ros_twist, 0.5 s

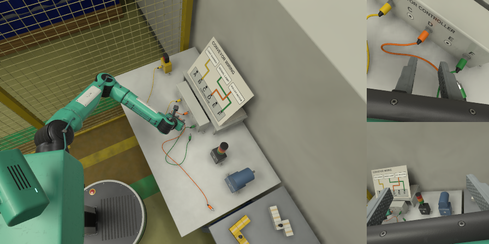R 465 -245 660, 81 56 -15, 56 -83 -10, 110. L 606 441 114, 46 45 -77, 71 -70 1, 32. Base. Camera 468 -140 1460, 10 38 -92, 99 -16 5

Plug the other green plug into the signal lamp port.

right_twist: {linear: {x: 0.000, y: -0.002, z: 0.000}, angular: {x: 0.00, y: 0.00, z: 0.00}}
right_gripper: {position: 0.110}
left_twist: {linear: {x: 0.055, y: -0.180, z: -0.038}, angular: {x: 0.00, y: 0.00, z: 0.64}}
left_gripper: {position: 0.032}
cmd_vel: {linear: {x: 0.000, y: 0.000}, angular: {z: 0.000}}
